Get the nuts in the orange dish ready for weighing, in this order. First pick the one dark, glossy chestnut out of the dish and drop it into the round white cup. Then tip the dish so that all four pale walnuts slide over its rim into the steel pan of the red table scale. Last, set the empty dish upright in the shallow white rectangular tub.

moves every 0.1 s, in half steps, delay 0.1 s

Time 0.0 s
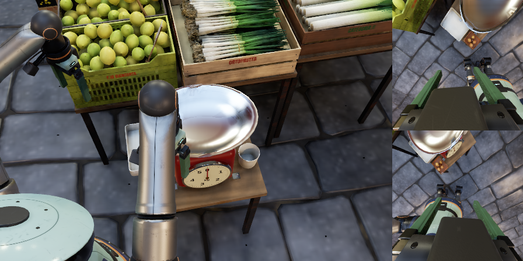C557 R482685349500600502582501443080e480661287 L413702417500600500583500444080e359676386

hold
R500504500 L500504500
R500512500e500512500 L500512500e500512500
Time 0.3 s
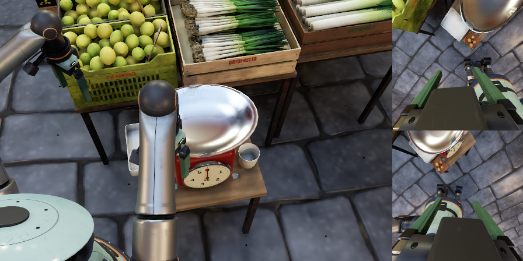C557 R482685349500600502582501443080e480661287 L413702417500600500583500444080e358676386

R500524500e500526502 L500524500e502526500
R500536500e500538502 L500536500e502538500
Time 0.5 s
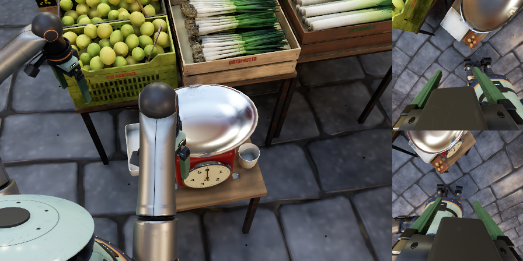C557 R482688349500600502582501443080e480663287 L413705417500600500583500444080e358679386

R500544500e500542498 L500544500e498542500
R500554500e503542493 L500554500e494546503
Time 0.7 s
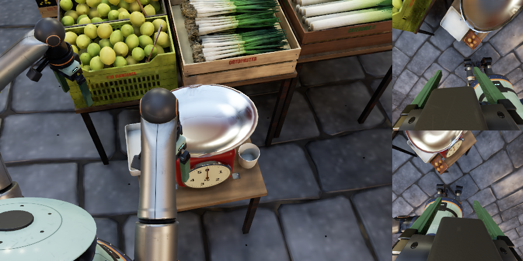C557 R482693349500600502582501443080e480668286 L413710417500600500583500444080e358683386

R500550500e503540495 L500548500e496544501
R500540500e500540500 L500540500e500540500
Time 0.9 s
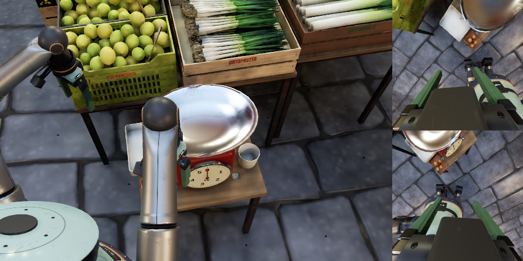C557 R482698349500600502582501443080e481672286 L413716417500600500583500444080e358688386

R500538500e498542500 L500540500e500540500
R500540500e500540500 L500540500e500540500
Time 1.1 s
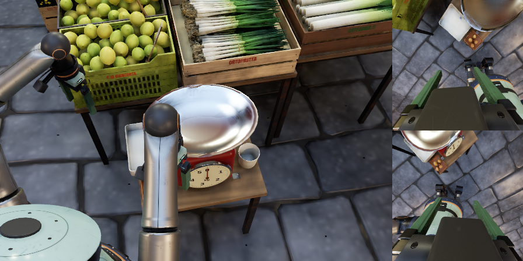C557 R482703349500600502582501443080e480677286 L413720417500600500583500444080e358693386

R500542500e500540500 L500542500e500540500
R500542500e500542500 L500542500e500542500
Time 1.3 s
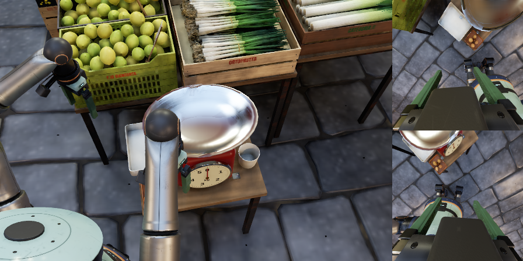C557 R482707349500600502582501443080e480681286 L413725417500600500583500444080e358697386

R500540500e500542500 L500540500e500542500
R500540500e500542500 L500540500e500540500
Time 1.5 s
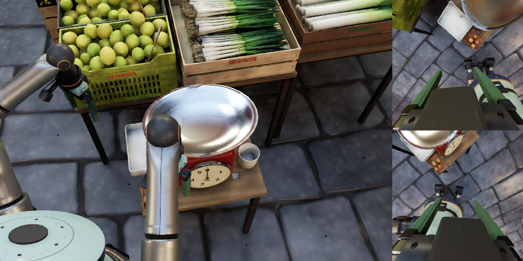C557 R482712349500600502582501443080e480686286 L413729417500600500583500444080e358702386

R500540500e500540500 L500540500e500540500
R500540500e500540500 L500540500e500540500
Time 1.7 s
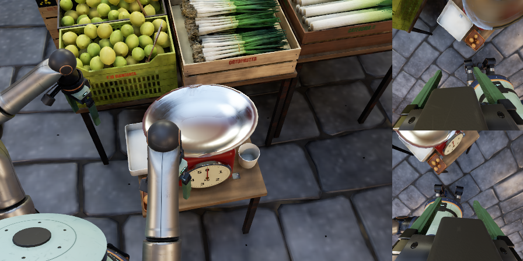C557 R482716349500600502582501443080e480691286 L413734417500600500583500444080e358706386

R500536500e500540500 L500538500e502538500
R500536500e500540502 L500538500e502538500
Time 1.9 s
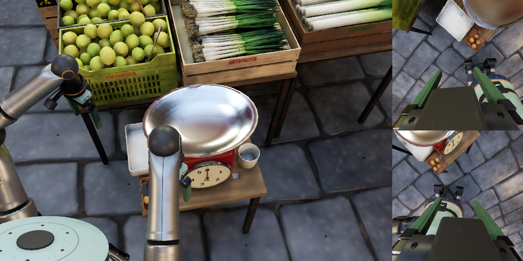C557 R482720349500600502582501443080e480695286 L413738417500600500583500444080e358710386

R500538500e498542502 L500536500e502540500
R500530500e495542507 L500528500e508538499
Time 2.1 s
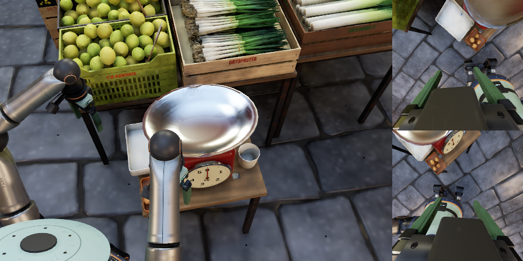C557 R482725349500600502582501443080e480699286 L413742417500600500583500444080e358715386

R500516500e497528507 L500516500e506524499
R500506500
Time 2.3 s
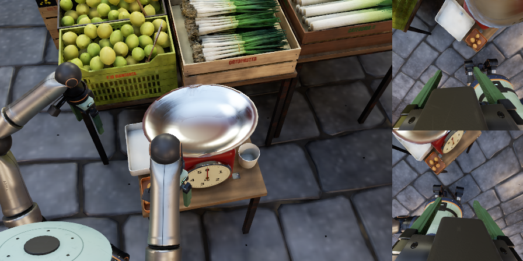C557 R482727349500600502582501443080e480703287 L413744417500600500583500444080e359718386

hold
hold
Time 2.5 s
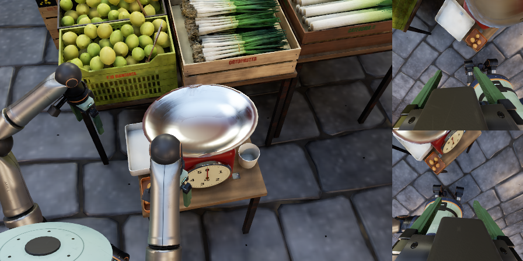C557 R482727349500600502582501443080e480703287 L413744417500600500583500444080e359718386

hold
R501524508508500499500e529504481 L500502500
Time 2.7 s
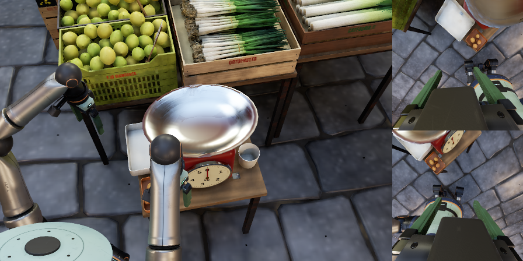C557 R482727349500600502582501443080e480703287 L413744417500600500583500444080e359718386

R500548514516498496495e553508462
R501568518521496495500e561510452
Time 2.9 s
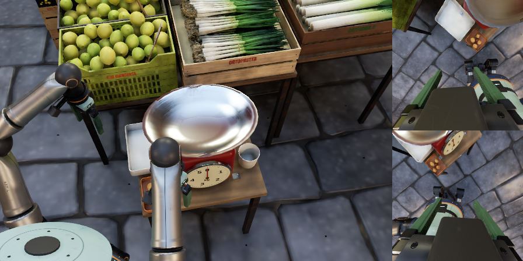C557 R482732351502600507582503443075e486704283 L413744417500600500583500444080e359718386

R498580525527494494495e565516451
R496588529529492493500e571526463
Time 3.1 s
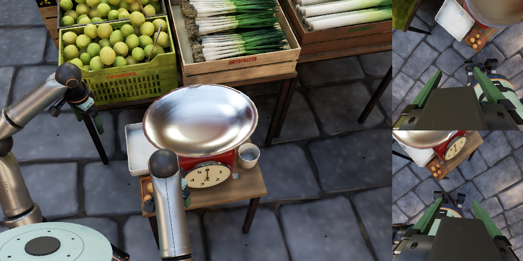C557 R482741353504598517584506445070e493705277 L413744417500600500583500444080e359718386

R497594533527492494500e576532480
R494596537523490494500e571536503
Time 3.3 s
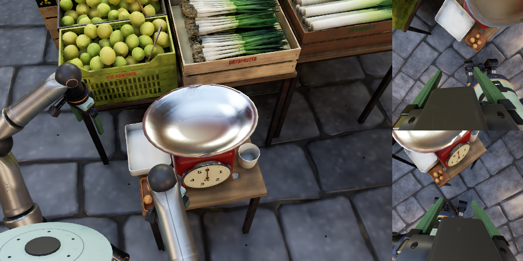C557 R482751357506596527585509449070e501709275 L413744417500600500583500444080e359718386

R492594540517486493496e563538527
R489594544509484493500e552538551
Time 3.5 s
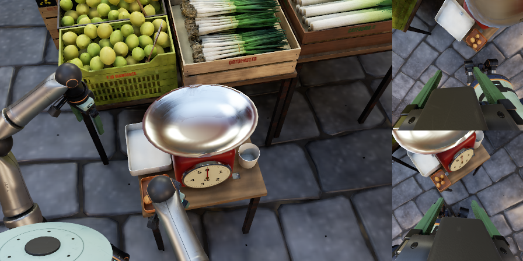C557 R481761361507594534588510454066e508713278 L413744417500600500583500444080e359718386

R487592549503482491500e528528562
R486588551499482492500e504516566
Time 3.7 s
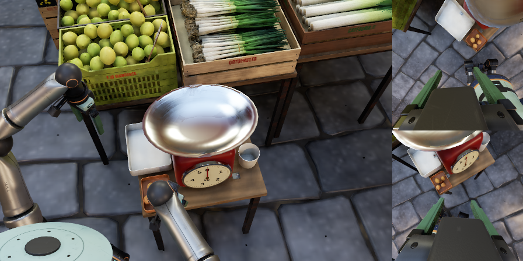C557 R480772367508593535591507459066e511716284 L413744417500600500583500444080e359718386

R486588551495480491495e495512570
R488588550495480491500e491514572
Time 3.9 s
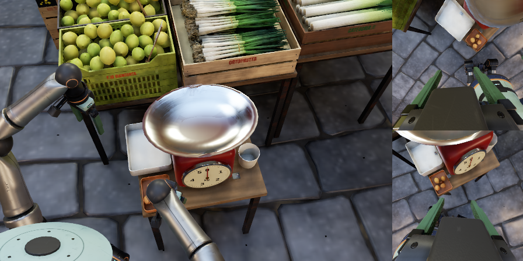C557 R478781373509594534594503466061e511717292 L413744417500600500583500444080e359718386

R486592553496480490497e487520575
R484588551497480492500e485526573
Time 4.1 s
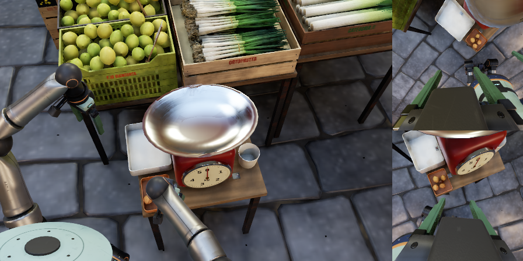C557 R477791379510594533596499473058e509719301 L413744417500600500583500444080e359718386

R483586549495482495500e483530573
R479588548495482497500e481536574
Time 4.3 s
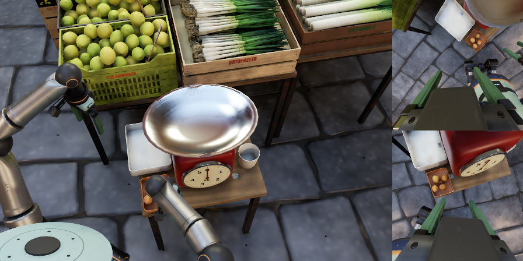C557 R475801384509594532598497480058e507723309 L413744417500600500583500444080e359718386

R473588547496482499495
R466586544496482501500
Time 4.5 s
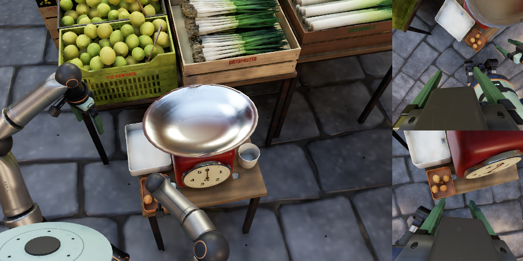C557 R472811389508595531599496487053e505728317 L413744417500600500583500444080e359718386

R464586542494482503494
R462586540494482503500
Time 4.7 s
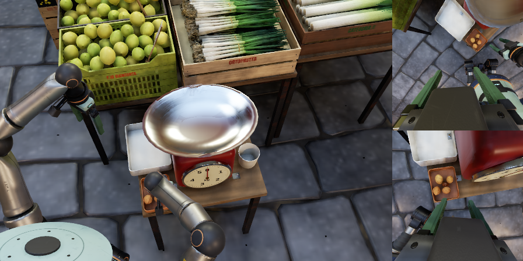C557 R468821394505596529600496495047e504734325 L413744417500600500583500444080e359718386

R462582540495484505500e474560557
R465574536497486505500
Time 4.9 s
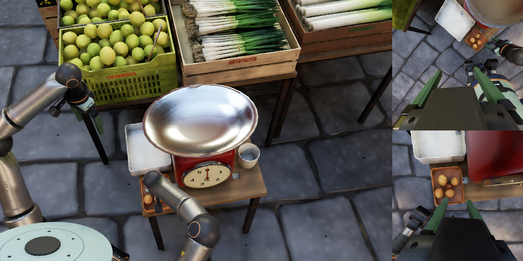C557 R464830399502596526600498501047e501741331 L413744417500600500583500444080e359718386

R472560529496488503500
R479544521498490502500
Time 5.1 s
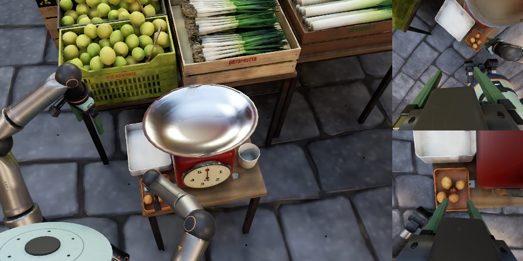C557 R461837402500597525600499506047e499747336 L413744417500600500583500444080e359718386

R486530514498494502500
R495514507
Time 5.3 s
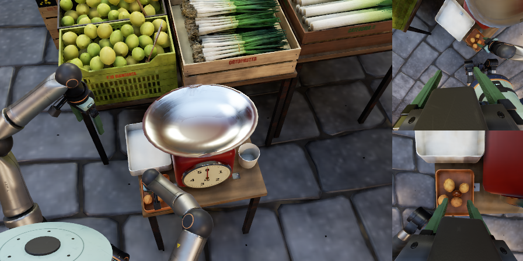C557 R459840404498597524600500508047e498751337 L413744417500600500583500444080e359718386

hold
hold
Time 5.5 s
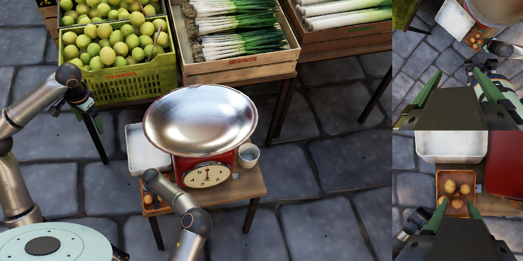C557 R459841404498597524600500508047e497751338 L413744417500600500583500444080e359718386

R500498500
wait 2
R500512500500500500496
